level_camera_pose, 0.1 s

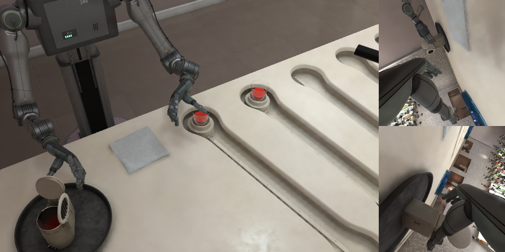R -466 1132 749, -4 23 -97, 100 2 -3, 114, tips 17 -13 146, 25 124 148, 5 124 149, -15 125 145, -33 120 124. L 7 1088 1060, 49 21 -85, 87 0 50, 114, tips 18 13 147, 25 -122 149, 4 -125 150, -15 -125 145, -32 -119 124. Camera 1251, 0 73 68, 100 0 0
R383783437496523403600502497114t500500500i500500500m500500500r500500500l500500500 L502772515549521415587500550114t500500500i500500500m500500500r500500500l500500500

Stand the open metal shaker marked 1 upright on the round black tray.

R383774446496523403600502497114t500500501l499503498 Li500498500l500496498
